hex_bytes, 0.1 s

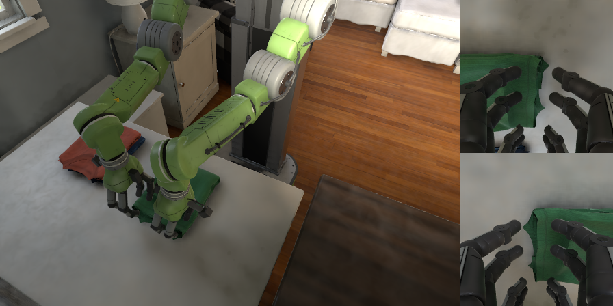R -246 672 399, 9 99 -12, 46 7 89, 36, tips 19 -26 147, 18 26 147, -18 26 147, -18 -26 147. L -140 673 343, -15 99 0, -45 -7 -89, 36, tips 18 26 147, 18 -26 147, -18 -26 147, -18 26 147. Base. Camera 1490, 0 76 65, 100 0 0

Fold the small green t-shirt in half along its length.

7FA8607D77F4816802C858008008008008008008008008008008008007FD7987D9813825800B7E8007EC8008008148008008148008007ED7FE800800800
